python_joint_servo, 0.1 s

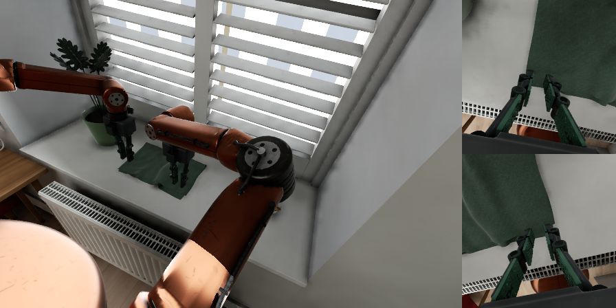R joints 135 46 -97 100 112 -74 77, 713 -9 63, -4 0 -100, -1 -100 0, 22. L joints 133 72 -112 86 -65 76 -146, 727 249 62, -4 0 -100, 0 -100 0, 22. Torso joints 22. Camera 248 -325 693, 73 21 -65, 38 -92 13
right.servo_j([2.352, 0.805, -1.700, 1.739, 1.963, -1.299, 1.335])
right.gripper.move(0.022)
left.servo_j([2.328, 1.255, -1.960, 1.508, -1.142, 1.325, -2.550])
left.gripper.move(0.022)
torso.move(0.022)

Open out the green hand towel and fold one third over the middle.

right.servo_j([2.350, 0.810, -1.702, 1.754, 1.959, -1.291, 1.343])
left.servo_j([2.329, 1.262, -1.961, 1.526, -1.146, 1.320, -2.535])
